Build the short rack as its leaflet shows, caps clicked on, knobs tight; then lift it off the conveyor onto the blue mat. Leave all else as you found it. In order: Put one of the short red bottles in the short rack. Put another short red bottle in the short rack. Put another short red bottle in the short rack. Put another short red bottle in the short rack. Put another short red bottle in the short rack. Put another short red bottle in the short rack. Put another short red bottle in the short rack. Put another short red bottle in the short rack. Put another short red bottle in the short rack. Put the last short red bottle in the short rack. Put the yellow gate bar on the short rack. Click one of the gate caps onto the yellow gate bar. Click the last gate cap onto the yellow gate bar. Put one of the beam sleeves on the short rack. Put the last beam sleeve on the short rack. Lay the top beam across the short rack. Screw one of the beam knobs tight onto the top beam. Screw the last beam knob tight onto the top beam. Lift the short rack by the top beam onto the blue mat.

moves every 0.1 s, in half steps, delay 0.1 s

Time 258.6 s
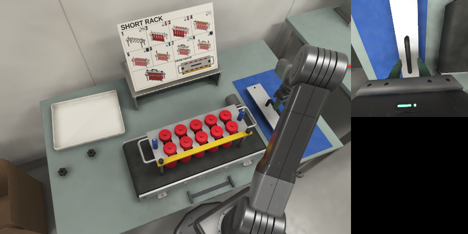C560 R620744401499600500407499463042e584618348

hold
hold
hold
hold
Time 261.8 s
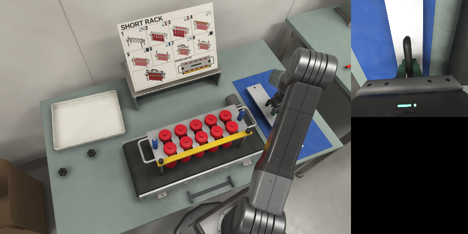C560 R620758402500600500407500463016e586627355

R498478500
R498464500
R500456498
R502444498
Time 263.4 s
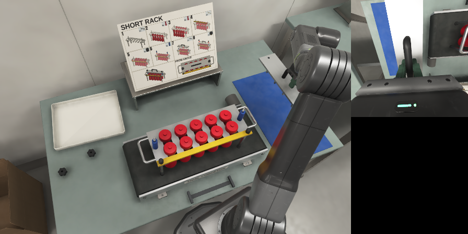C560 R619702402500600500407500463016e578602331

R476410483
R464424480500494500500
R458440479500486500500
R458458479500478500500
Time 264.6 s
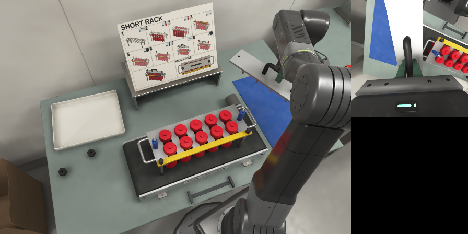C560 R592679389500600500433500425016e564588308

R437494469500472500500
R437494469500472502500
R437494469500472502500
R437492467500472500500
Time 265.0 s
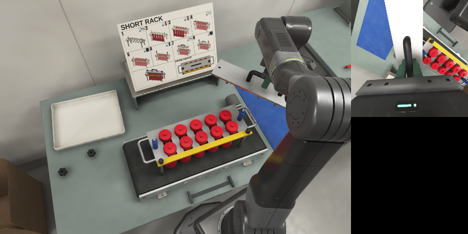C560 R578679383499600500452500413016e559586300

R436492463500472500500
R437494465500472500500
R441498468500472500500
R439498471500472500500
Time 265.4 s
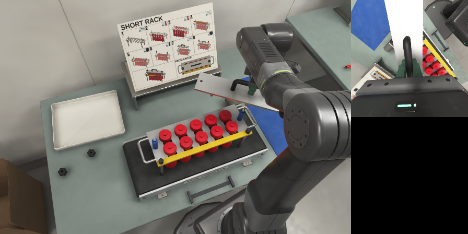C560 R564679376500600500472500404016e556584292

R437498471500472500500
R437494469500472502500
R437492467500472502500
R435494467500472500500
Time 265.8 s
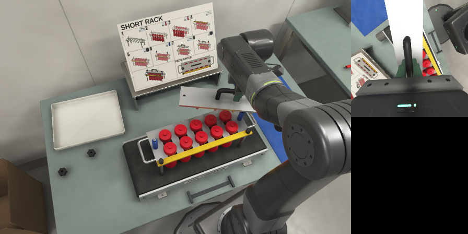C560 R551679369500600500494500400016e555583286

R435498467502472500500
R439500467500472502500
R445498468500472502500
R455496473500474500500
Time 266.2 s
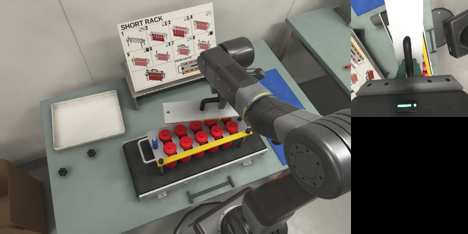C560 R537680362500600500516500401016e555582280

R464496482500478500500
R475498489500480500500
R483500494500484500500
R483504492500492502500
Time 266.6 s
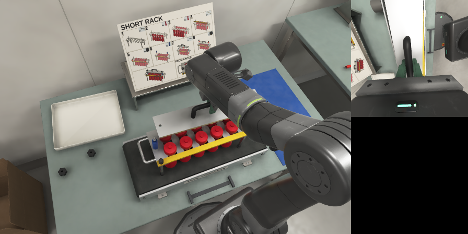C560 R530681359500600500533500406016e554582279

R479510488
R481518488500500500500
R485524490
R491526493
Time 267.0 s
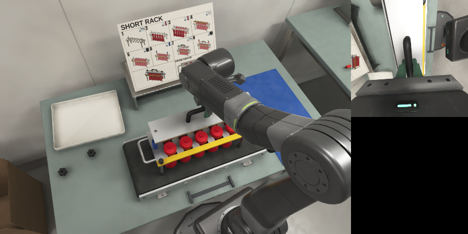C560 R525685357500600500535500406016e553582280

R494526495
R498520498
R500512498
hold
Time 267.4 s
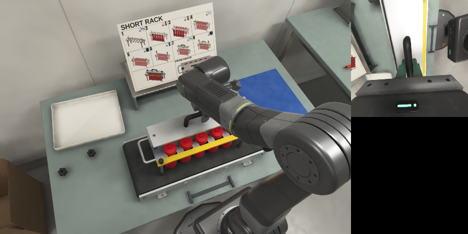C560 R524691356500600500535500406016e551583282

R500496498
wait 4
R502496500
hold
hold
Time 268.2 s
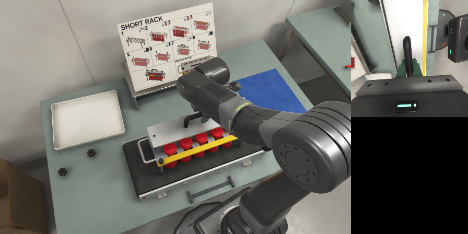C560 R524692356500600500535500406016e551583283

hold
R500496500
R500498502
R500500500500498500500
R498502498
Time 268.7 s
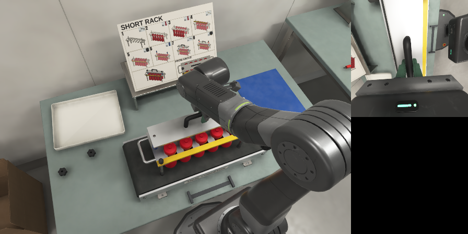C560 R524692357500600500535500406016e551583284

hold
hold
hold
R502494500
R502496500500502500500
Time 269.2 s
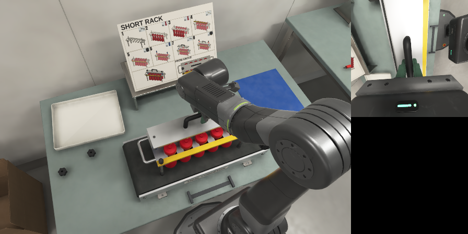C560 R524693357500600500536500407016e550583284

hold
hold
hold
R500496498
R500498498
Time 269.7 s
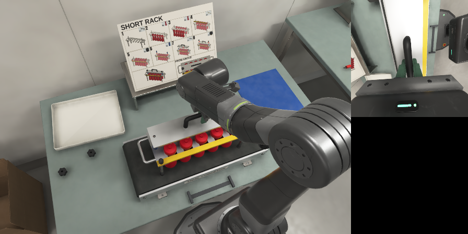C560 R524694357500600500535500406016e550583285

R500498500
R500498500
R500500498
R500500496
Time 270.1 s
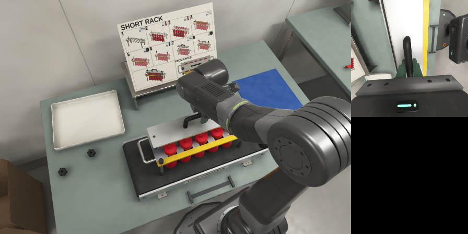C560 R524694357500600499535500406016e550583285

R500500496
hold
hold
hold
R502500498
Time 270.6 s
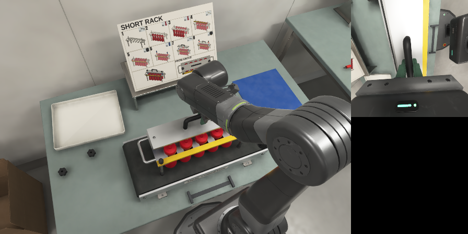C560 R524695357500600500535500406016e549583286

R502504498
R502506498
R500504498
R500506500
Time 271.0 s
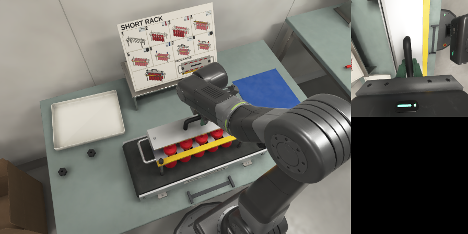C560 R524697357500600500535500406016e549583286

R500506500
R500506498
R500506498
R500506498
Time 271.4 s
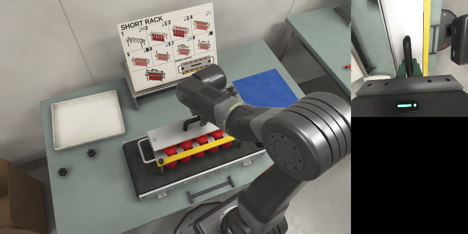C560 R524699357500600500535500406016e548583288

hold
hold
R502504498
R502502498
hold
R502500498
R500500498
hold
hold
R500502498
hold
hold
R500504498
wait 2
R502500498
R502496498
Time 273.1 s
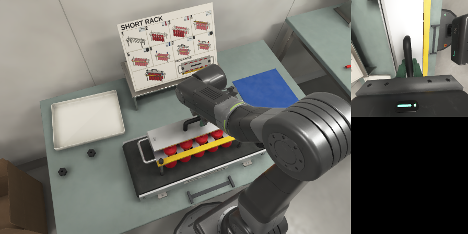C560 R524699357500600500535500406016e548584287

R502492500500500502500
R502488500
R502486500500500504500
R502486500
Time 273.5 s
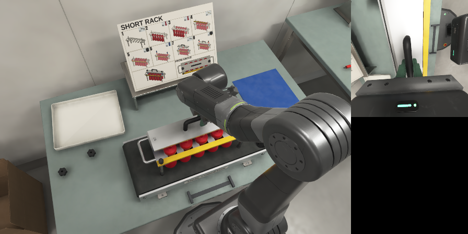C560 R524698357499600499535500406016e549584287

R502490500
R502494500500500500500
hold
hold
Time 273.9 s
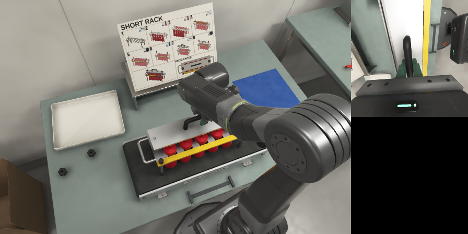C560 R524697357498600499535500406016e549583287

R500494498
R500496498
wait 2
R500496500
R500498500
